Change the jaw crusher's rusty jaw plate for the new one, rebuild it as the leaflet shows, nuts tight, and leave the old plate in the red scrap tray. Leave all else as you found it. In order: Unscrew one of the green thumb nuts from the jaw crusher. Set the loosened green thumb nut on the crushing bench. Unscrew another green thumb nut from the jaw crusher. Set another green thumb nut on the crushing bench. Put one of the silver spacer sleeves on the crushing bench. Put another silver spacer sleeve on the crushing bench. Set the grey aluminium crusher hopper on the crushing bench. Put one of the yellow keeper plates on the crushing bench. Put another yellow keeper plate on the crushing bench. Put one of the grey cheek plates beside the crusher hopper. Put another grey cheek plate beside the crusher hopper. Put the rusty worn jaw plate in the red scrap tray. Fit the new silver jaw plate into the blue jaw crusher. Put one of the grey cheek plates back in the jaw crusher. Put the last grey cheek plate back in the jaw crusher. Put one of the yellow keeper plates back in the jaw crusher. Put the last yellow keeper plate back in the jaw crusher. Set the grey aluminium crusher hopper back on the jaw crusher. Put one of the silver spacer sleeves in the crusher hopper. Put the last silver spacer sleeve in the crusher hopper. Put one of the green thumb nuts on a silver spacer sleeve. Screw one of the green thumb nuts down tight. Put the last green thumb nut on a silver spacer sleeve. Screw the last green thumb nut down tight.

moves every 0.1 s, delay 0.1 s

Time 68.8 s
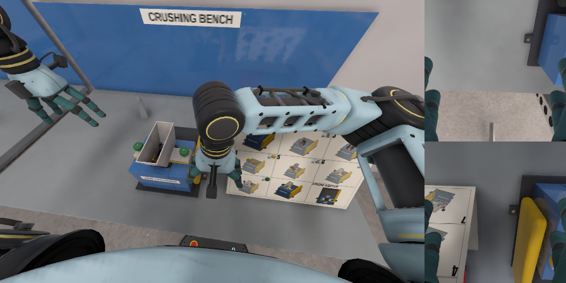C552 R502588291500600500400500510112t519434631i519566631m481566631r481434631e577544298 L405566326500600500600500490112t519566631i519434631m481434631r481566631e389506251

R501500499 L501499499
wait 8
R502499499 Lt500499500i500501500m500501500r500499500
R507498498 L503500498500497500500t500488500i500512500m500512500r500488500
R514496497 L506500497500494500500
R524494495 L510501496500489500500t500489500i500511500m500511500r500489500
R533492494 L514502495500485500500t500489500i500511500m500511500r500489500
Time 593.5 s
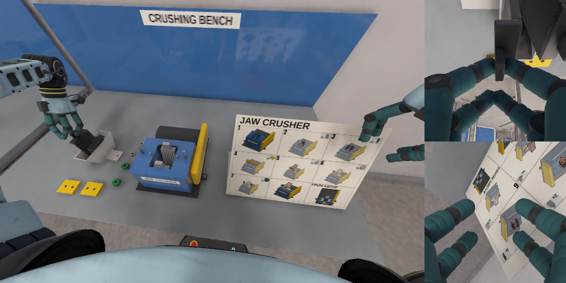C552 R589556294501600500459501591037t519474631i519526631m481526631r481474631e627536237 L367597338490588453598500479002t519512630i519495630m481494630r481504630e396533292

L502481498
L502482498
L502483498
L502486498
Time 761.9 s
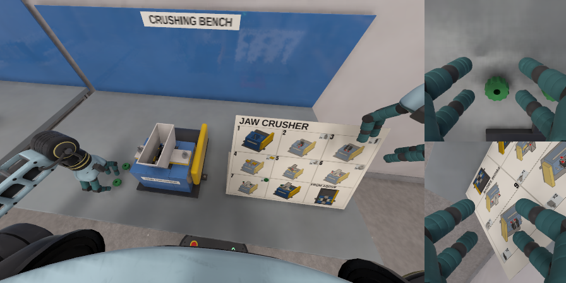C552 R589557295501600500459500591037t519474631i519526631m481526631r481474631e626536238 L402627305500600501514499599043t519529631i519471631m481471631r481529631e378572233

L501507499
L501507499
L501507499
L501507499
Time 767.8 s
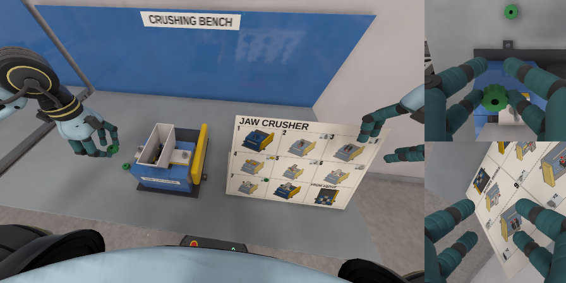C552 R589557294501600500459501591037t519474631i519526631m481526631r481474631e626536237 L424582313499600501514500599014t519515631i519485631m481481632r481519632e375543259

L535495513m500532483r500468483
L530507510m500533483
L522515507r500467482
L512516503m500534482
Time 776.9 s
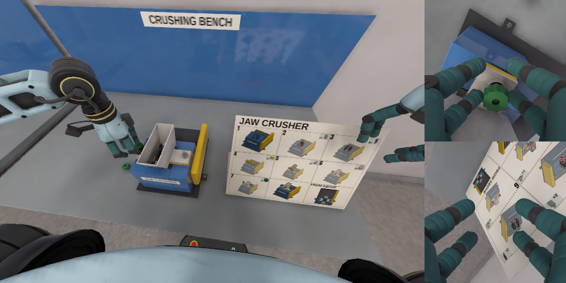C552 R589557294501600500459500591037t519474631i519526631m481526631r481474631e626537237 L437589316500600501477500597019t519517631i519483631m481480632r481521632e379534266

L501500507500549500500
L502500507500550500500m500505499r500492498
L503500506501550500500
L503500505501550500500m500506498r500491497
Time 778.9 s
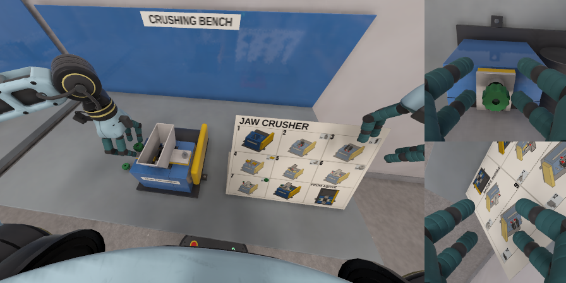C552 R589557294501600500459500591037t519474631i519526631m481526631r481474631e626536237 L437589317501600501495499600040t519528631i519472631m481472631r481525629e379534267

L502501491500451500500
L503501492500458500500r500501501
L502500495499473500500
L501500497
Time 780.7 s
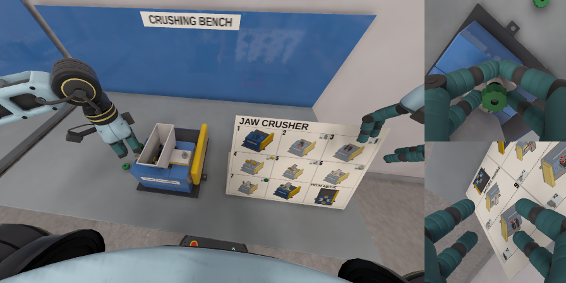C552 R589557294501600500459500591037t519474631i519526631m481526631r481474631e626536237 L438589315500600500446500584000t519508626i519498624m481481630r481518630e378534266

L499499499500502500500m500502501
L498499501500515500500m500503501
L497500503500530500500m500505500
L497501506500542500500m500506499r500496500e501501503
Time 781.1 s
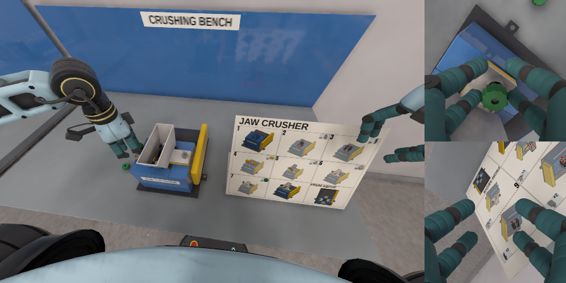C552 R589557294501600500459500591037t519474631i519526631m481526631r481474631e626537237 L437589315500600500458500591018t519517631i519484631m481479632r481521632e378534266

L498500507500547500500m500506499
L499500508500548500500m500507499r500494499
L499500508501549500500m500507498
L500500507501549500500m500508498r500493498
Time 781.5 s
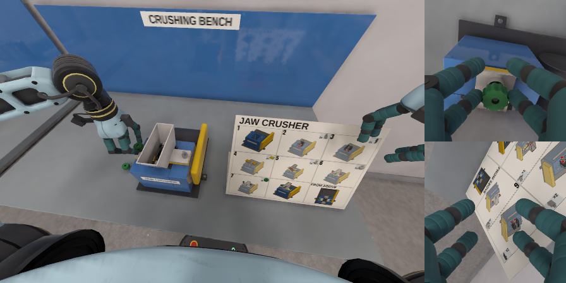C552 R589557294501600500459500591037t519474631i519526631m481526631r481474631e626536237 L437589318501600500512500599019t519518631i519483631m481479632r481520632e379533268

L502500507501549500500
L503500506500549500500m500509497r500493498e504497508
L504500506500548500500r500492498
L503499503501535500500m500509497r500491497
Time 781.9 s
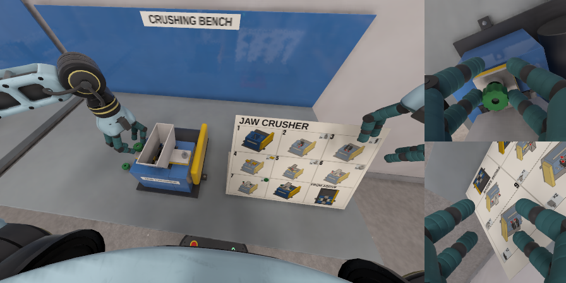C552 R589557294501600500459500591037t519474631i519526631m481526631r481474631e626536237 L438589320500600500563500577019t519518631i519483631m481480632r481521632e380532270

L502499501501520500500m500509497
Lm500510497r500490497
hold
Lm500511496r500489496
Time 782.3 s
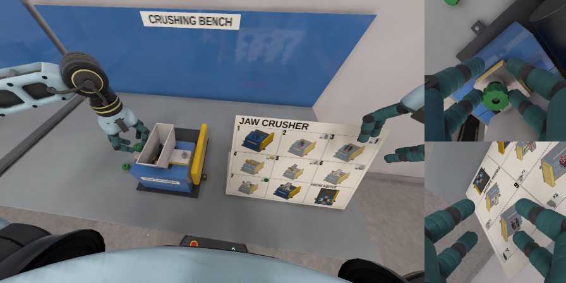C552 R589557294501600500459500591037t519474631i519526631m481526631r481474631e626536237 L438589321500600500576500565019t519518631i519483631m481480632r481521632e381532270

hold
L499500498500493500500t500510500i500489500m500500497r500499497
L497500496500478500500m500498497r500501497
L496500494500464500500m500497497r500502497
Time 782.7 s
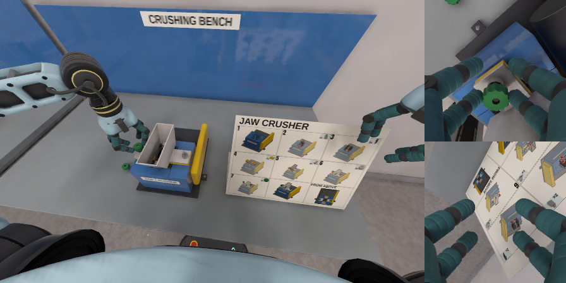C552 R589557294501600500459500591037t519474631i519526631m481526631r481474631e626536237 L438589320500600500570499571033t519525631i519476631m481479630r481522630e380532270

L496500492500455500500m500496499r500502499
L497501491500452500500m500494501r500503499e496506495
L497501492500451500500m500495502r500504501
L497501491500450500500m500496502r500504502
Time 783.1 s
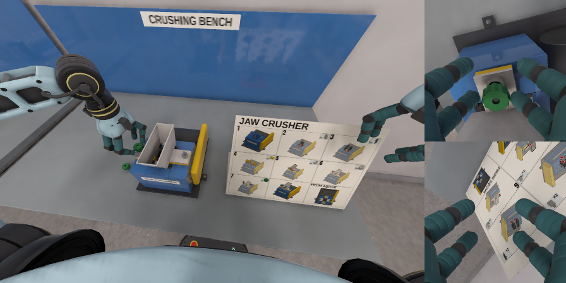C552 R589557294501600500459500591037t519474631i519526631m481526631r481474631e626537237 L437590318500600501524499597040t519528631i519472631m481474630r481525629e379534268

L499501491500450500500
L501500491500451500500r500502501
L502501491500451500500
L503500493500458500500
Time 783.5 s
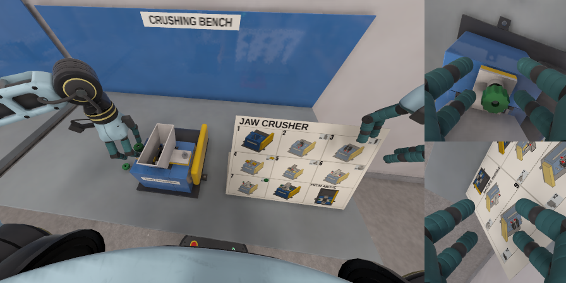C552 R589557294501600500459500591037t519474631i519526631m481526631r481474631e626537237 L437590315500600501467499594040t519528631i519472631m481472631r481528631e378535266

L502500495500473500500
hold
hold
hold
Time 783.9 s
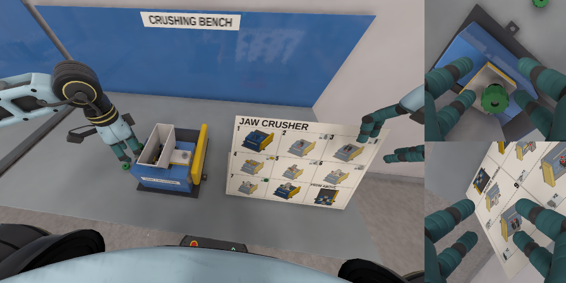C552 R589557294501600500459500591037t519474631i519526631m481526631r481474631e626537237 L438590314500600501446499584040t519528631i519472631m481472631r481528631e378535266

hold
Lt500495500i500505500m500505500r500496500
Li500511500m500510500r500490500
Lt500495500i500505500m500505500
Lt500495500i500505500m500505500r500495500
Lt500495500i500504500m500500499r500501500
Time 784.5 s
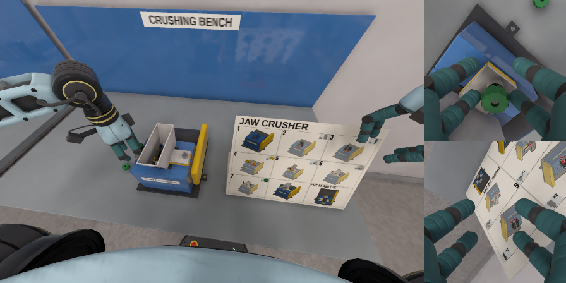C552 R589557294501600500459500591037t519474631i519526631m481526631r481474631e626537237 L438590314500600501446499584028t519523631i519479631m481478631r481521631e378535266

Lt500494498i500512497m500512497r500489497
Lt500485493i500526488m500528488r500473488
Lt500477488i500536478m500539478r500461477
L500500500500501500500t500484492i500524485m500535481r500465481
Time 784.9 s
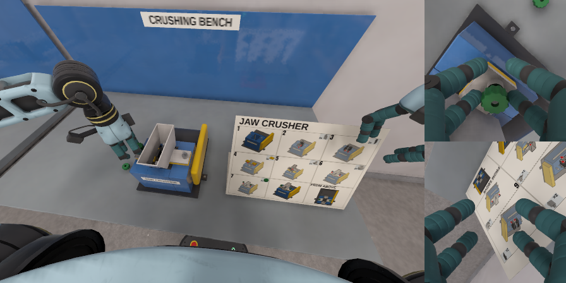C552 R589557294501600500459500591037t519474631i519526631m481526631r481474631e626537237 L438590314499600501446499584000t519511627i519495626m481480631r481519631e378535266

L499500502500514500500t500509505i500484507m500502501r500499501
L498499504500529500500r500499501e500503502
L498499506500542500500
L498500506500547500500m500505500r500496500
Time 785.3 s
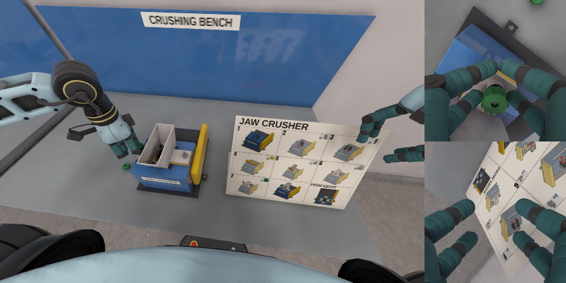C552 R589557295501600500459500591037t519474631i519526631m481526631r481474631e626537237 L437590315500600501463499593013t519516630i519487630m481479632r481521632e378535267

L500500507500549500500m500505499r500495499
L501500507500549500500m500506498r500494499
L502500507500549500500m500506498
L503500506500549500500m500506498r500493498
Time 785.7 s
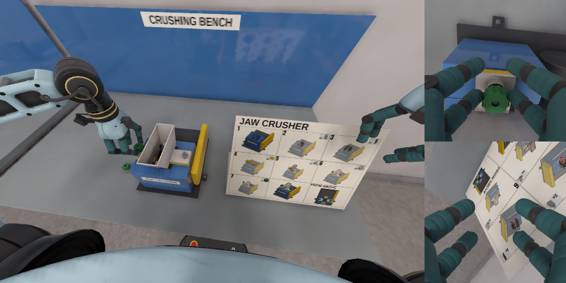C552 R589557294501600500459501591037t519474631i519526631m481526631r481474631e627537237 L437590318500600500519500598019t519518631i519483631m481480632r481521632e379534268

L504500505500550500500m500507498r500492498e504498507
L505500504500548500500
L504500502500535500500m500507497r500491497
L503500500500520500500m500508497r500490497
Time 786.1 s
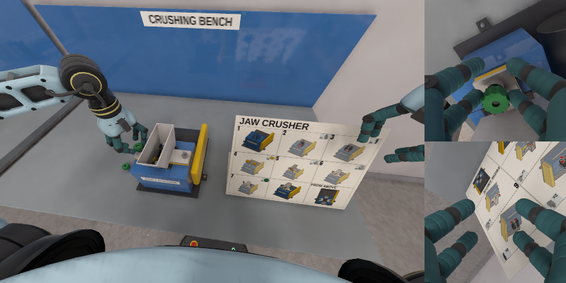C552 R589557294501600500459501591037t519474631i519526631m481526631r481474631e626536237 L438589320500600500568500573019t519518631i519482631m481480632r481521632e381532270

hold
Lr500489497
L500500497m500509497r500489496
Lr500488496
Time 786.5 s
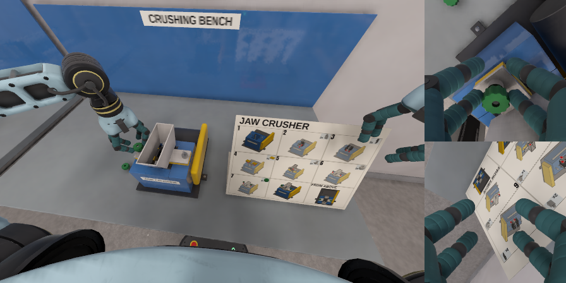C552 R589557294501600500459501591037t519474631i519526631m481526631r481474631e626536237 L438590321500600500576500565019t519518631i519482631m481480631r481521632e381532270

L499500496500492500500t500510500i500489500m500498498r500499497
L498500494500477500500m500496498r500500497
L497500492500463500500i500491500m500495499r500501498
L497499492500455500500m500495500r500501499
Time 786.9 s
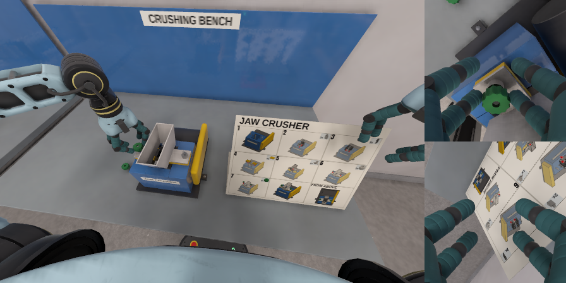C552 R589557294501600500459500591037t519474631i519526631m481526631r481474631e626536237 L438590320500600500566500575036t519526631i519474631m481478630r481523630e380532269

L497499492500452500500m500495501r500502499
L498499492500451500500m500496501r500502500e497506496
L498500492500451500500r500504501
L499500492500451500500
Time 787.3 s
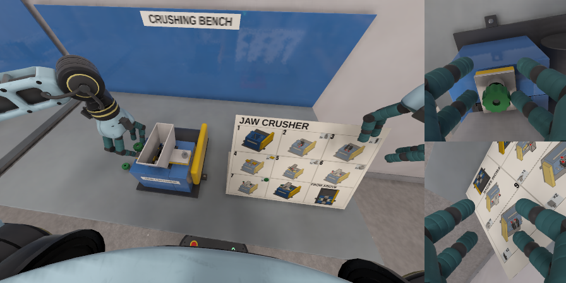C552 R589557294501600500459500591037t519474631i519526631m481526631r481474631e626536237 L437590318500600501517499599040t519528631i519472631m481473631r481525629e379534267

L500499492500451500500
L502499491500450500500r500502501
L503499492500458500500
L502499495500473500500
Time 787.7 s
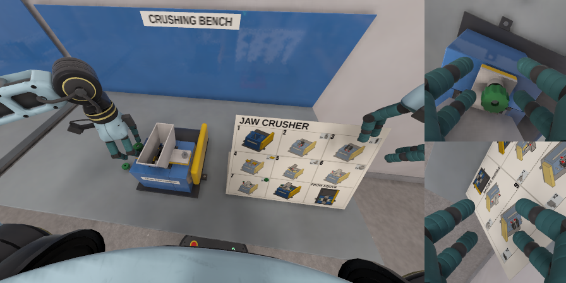C552 R589557294501600500459500591037t519474631i519526631m481526631r481474631e626536237 L437589315500600501461499592040t519528631i519472631m481472631r481528631e378535266

L501499497
hold
hold
hold
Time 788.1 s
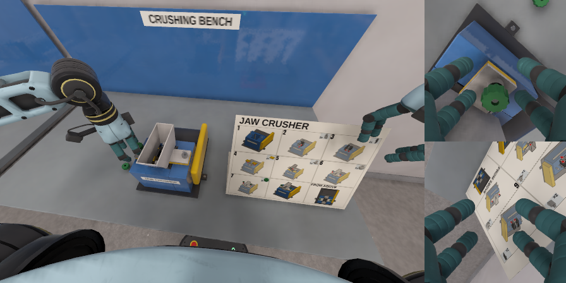C552 R589557294501600500459500591037t519474631i519526631m481526631r481474631e626536237 L438589314500600501446499584040t519528631i519472631m481472631r481528631e378534266

Lt500495500i500505500m500504500r500495500
Li500506500m500510500r500489500
Lt500495500m500506500r500493500
Lt500495500i500506500m500505500r500495500
Lt500495500i500506500m500500501r500500499
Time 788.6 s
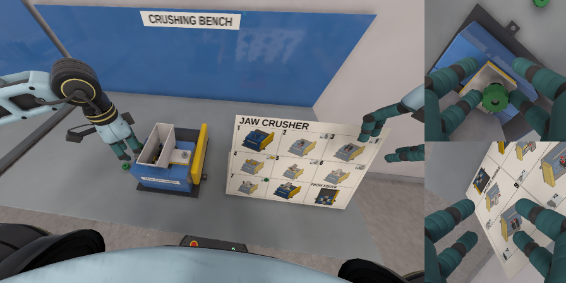C552 R589557294501600500459500591037t519474631i519526631m481526631r481474631e626536237 L438589314500600501446499584028t519522631i519478631m481479631r481522631e378534266

Lt500493498i500511497m500511497r500488497
Lt500484493i500525488m500527488r500472488
Lt500478488i500534479m500538478r500461478
L500500499500501500500t500486493i500522487m500532483r500467483
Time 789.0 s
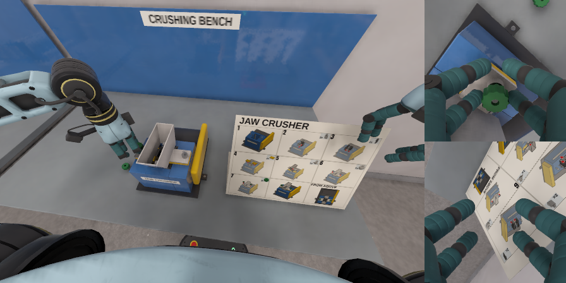C552 R589557294501600500459500591037t519474631i519526631m481526631r481474631e626536237 L438589314500600501446499584000t519508626i519497624m481481631r481519631e378534266

L499499501500514500500t500510505i500485507m500501500r500498500
L498499503500529500500
L497500505500542500500m500502500r500497500
L498500506500547500500r500495500e501501504
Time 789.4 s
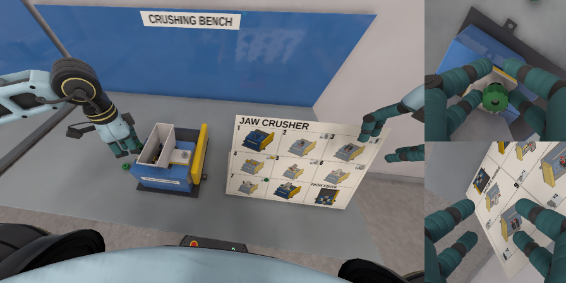C552 R589557294501600500459500591037t519474631i519526631m481526631r481474631e626536237 L437589316500600501470499595016t519517631i519485630m481480631r481521632e379534266

L498500506500549500500m500504500
L499501506500549500500r500494499
L500501507500549500500m500505500r500493499
L501501507500549500500r500492498
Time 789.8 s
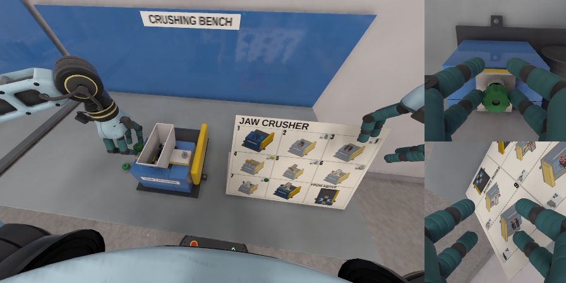C552 R589557294501600500459500591037t519474631i519526631m481526631r481474631e626536237 L437590318500600500526500597019t519518631i519482631m481481632r481521632e379534268

L503500506500550500500m500505499
L504500505500548500500r500491498e504497508
L504500503501535500500m500506498r500491497
L502501501501520500500r500490497
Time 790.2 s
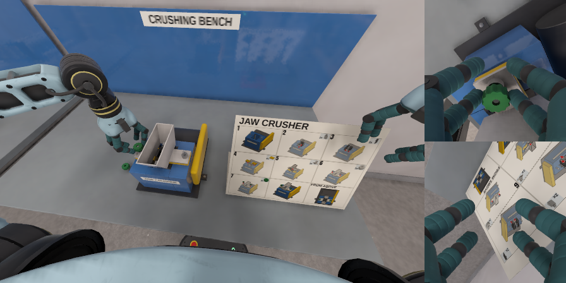C552 R589557294501600500459500591037t519474631i519526631m481526631r481474631e626536237 L438590320500600500571500570020t519518631i519482631m481481632r481521632e380532270

hold
Lm500507498r500489497
Lr500489496
Lr500488496
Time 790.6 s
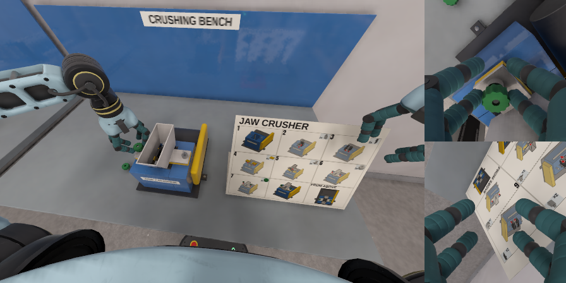C552 R589557294501600500459500591037t519474631i519526631m481526631r481474631e626536237 L438590321500600500576499565020t519518631i519482631m481481632r481520632e380532270

L499500497500492500500t500510500i500490500m500496498r500499497
L497499496500477500500m500494498r500501497
L496499494500464500500i500491500m500493498r500502497
L496499492500455500500m500494500r500502499
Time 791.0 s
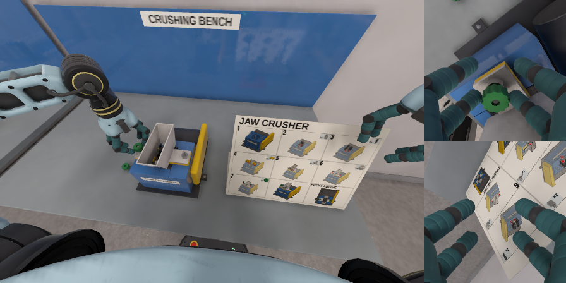C552 R589557294501600500459500591037t519474631i519526631m481526631r481474631e626536237 L438590320500600500561499579037t519527631i519474631m481476630r481522630e380533269

L496500492500452500500r500503500
L497500492500451500500r500503500
L498500492500451500500r500503501e497505496
L499500492500451500500r500503501
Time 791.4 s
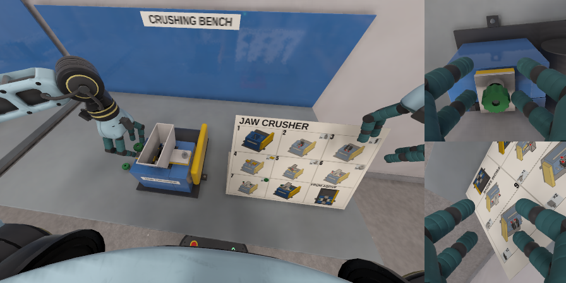C552 R589557294501600500459500591037t519474631i519526631m481526631r481474631e626536237 L437590318500600501510499600040t519528631i519472631m481473631r481525630e379534267

L500499492500451500500
L502499492500451500500r500502501
L502499493500458500500
L502500495500473500500
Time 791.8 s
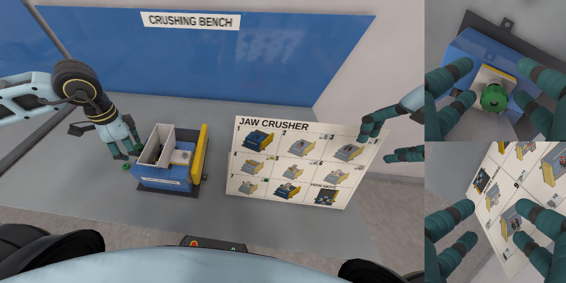C552 R589557294501600500459500591037t519474631i519526631m481526631r481474631e626537237 L437590315500600501456499590040t519528631i519472631m481473631r481528631e378535266

hold
L500500498
hold
hold
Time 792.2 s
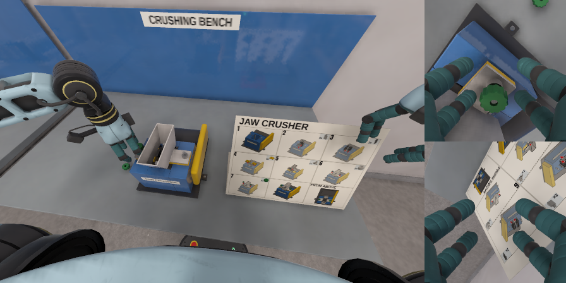C552 R589557294501600500459500591037t519474631i519526631m481526631r481474631e626537237 L437590315500600501446499584040t519528631i519472631m481473631r481528631e378535266

Lt500495500i500505500m500504501r500495500
Lt500490500m500510501r500489500
Lt500495500i500506500m500506500r500490500
Lt500495500i500506500m500505500r500495500
Lt500497500i500506500m500500499r500499500
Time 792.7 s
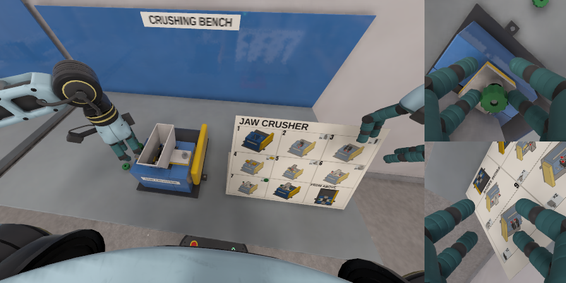C552 R589557294501600500459500591037t519474631i519526631m481526631r481474631e626537237 L437590315500600501446499584027t519521631i519478631m481478632r481520631e378535266

Lt500497499i500505498m500507498r500495498
Lt500490496i500514494m500518494r500483494
Lt500484493i500523489m500529488r500473488
L500499500500501500500t500485493i500523489m500530486r500472486
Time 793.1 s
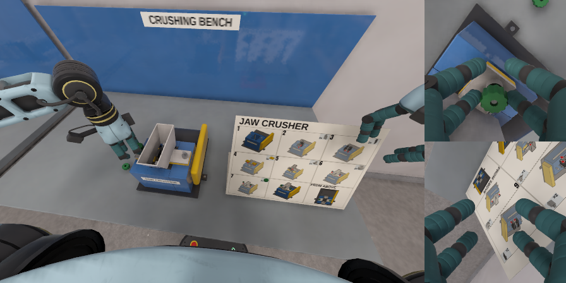C552 R589557294501600500459500591037t519474631i519526631m481526631r481474631e626537237 L437590315500600501446499584003t519510628i519491627m481479631r481518631e378535266

L499499501500514500500t500493497i500512494m500527488r500475488
L498500503500529500500t500510505i500487506m500503500r500500501
L497500504500542500500m500504500
L497500505500547500500t500509504m500505500r500499501e501502503
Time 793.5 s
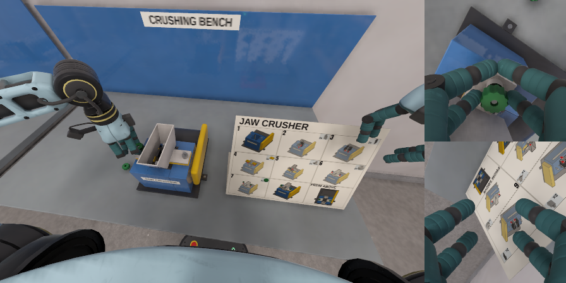C552 R589557294501600500459500591037t519474631i519526631m481526631r481474631e626537237 L437590316500600501470499595009t519514630i519489629m481479632r481520632e378535266

L498500506500549500500
L500500507500549500500i500497501m500506499r500496499
L501500507500549500500m500506499r500494499
L502500507500549500500r500494498
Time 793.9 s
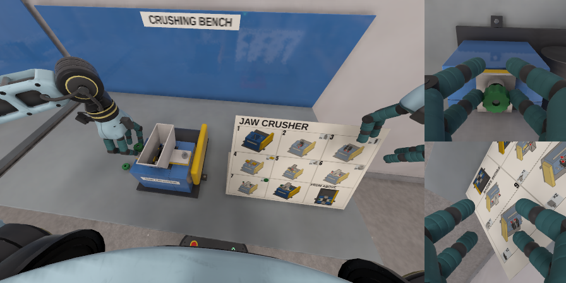C552 R589557294501600500459500591037t519474631i519526631m481526631r481474631e626537237 L437590318500600500526500597019t519517631i519483631m481480632r481521632e379534268

L504500506501549500500m500507498r500493498
L505499506501548500500r500492498e504497507
L504499503501535500500m500507498r500492498
L502499501500520500500m500508497r500491497
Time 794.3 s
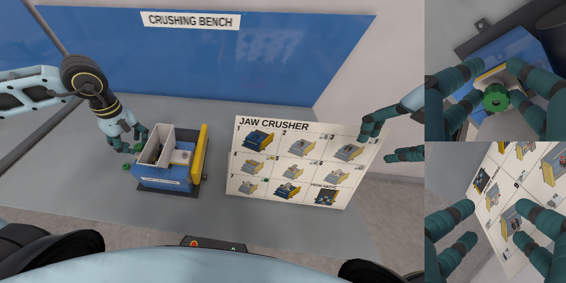C552 R589557294501600500459500591037t519474631i519526631m481526631r481474631e626536237 L438590320500600500571500570019t519518631i519483631m481480632r481521632e381532270

hold
Lr500490497
Lm500509497r500489497
Lr500489496
L499499497500493500500t500511500i500489500m500498498r500499497
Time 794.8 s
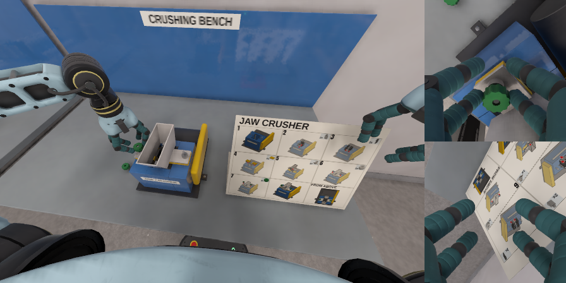C552 R589557294501600500459500591037t519474631i519526631m481526631r481474631e626536237 L438590321500600500576500565019t519518631i519483631m481481632r481521632e381532270

L498499495500478500500m500496498r500501497
L496499493500464500500i500491500m500495498r500502498
L496499492500455500500m500494500r500502499
L496500492500452500500m500495501r500502499
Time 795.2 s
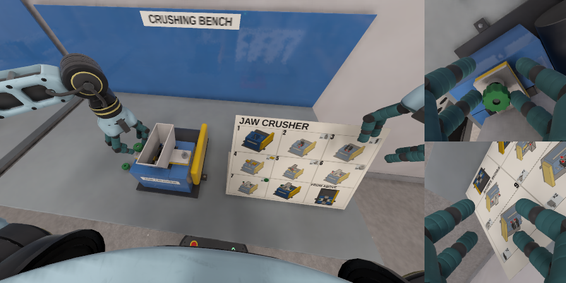C552 R589557294501600500459500591037t519474631i519526631m481526631r481474631e626536237 L437589319500600500556500583039t519528631i519473631m481477630r481523630e380533269

L497501492500451500500m500496501r500503500e496507495
L498501491500451500500r500503500
L499501491500451500500r500503501
L500500491500450500500r500502502
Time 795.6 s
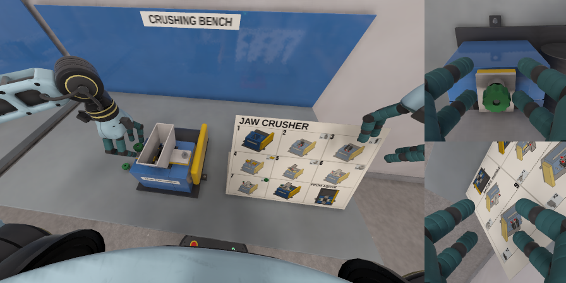C552 R589557294501600500459500591037t519474631i519526631m481526631r481474631e626536237 L437590317500600501503499600041t519528631i519472631m481473631r481526629e378535267

L502500491500450500500
L503499493500458500500
L502499495500473500500
hold
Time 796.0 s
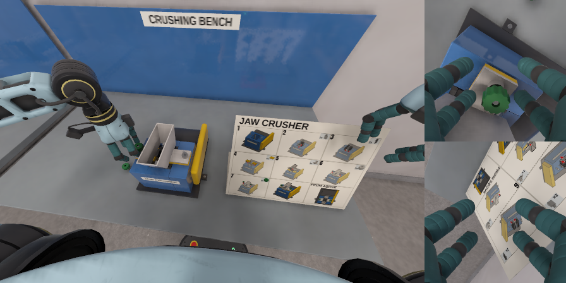C552 R589557294501600500459500591037t519474631i519526631m481526631r481474631e626536237 L437590315500600501451499587041t519528631i519472631m481472631r481528631e378535266

hold
hold
hold
Lt500495500i500505500m500504500r500495500
Lt500489500i500510500m500510500r500494500
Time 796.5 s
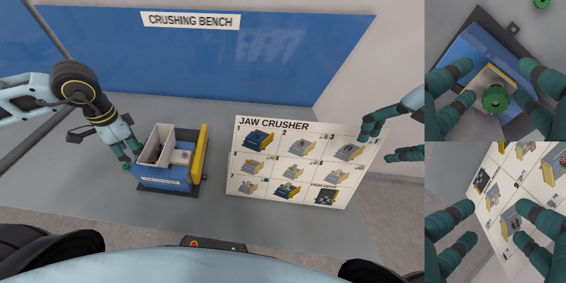C552 R589557294501600500459500591037t519474631i519526631m481526631r481474631e626536237 L438590314500600501446499584040t519528631i519472631m481472631r481528631e378535266

Lt500495500i500507500
L500500499t500494500i500505500m500504500r500494500
Lt500499500i500501500r500498500
Lt500492498i500510497m500510497r500489497
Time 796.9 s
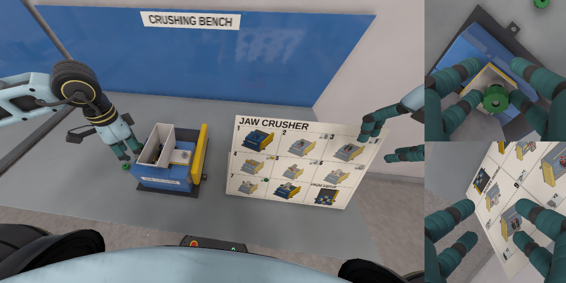C552 R589557294501600500459500591037t519474631i519526631m481526631r481474631e626536237 L438590314500600501446499584024t519519631i519480631m481479631r481522632e378535266

Lt500485494i500522491m500523491r500476490
Lt500479490i500530484m500532484r500468483
L500499499500502500500t500505502i500494503m500502501r500497500
L499499502500514500500m500502501
